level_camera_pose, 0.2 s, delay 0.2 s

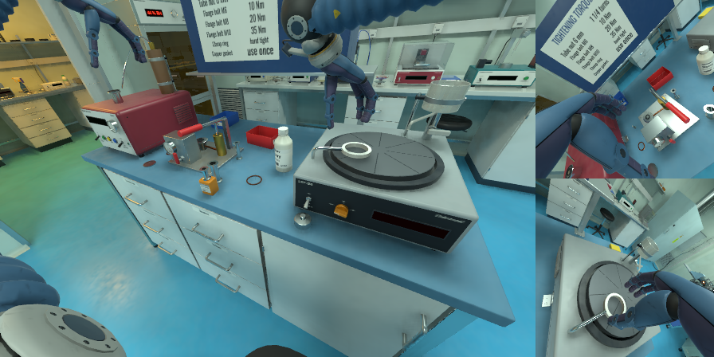R 160 181 482, 0 100 1, 96 0 28, 72, tips 16 31 147, 23 117 140, 6 118 142, -11 112 137. L -437 21 662, 0 100 0, -48 0 -88, 116, tips 15 27 139, 23 -111 142, 6 -111 142, -11 -111 137. Camera 435, -4 59 81, 100 7 0
R540545370500600501596500528072t500500500i500500500m500500500r500500500 L391505416500600500452500412116t500500500i500500500m500500500r500500500

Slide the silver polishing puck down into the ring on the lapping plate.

R526554354500600500600500498071t500501500 L391505415500600500452500412116
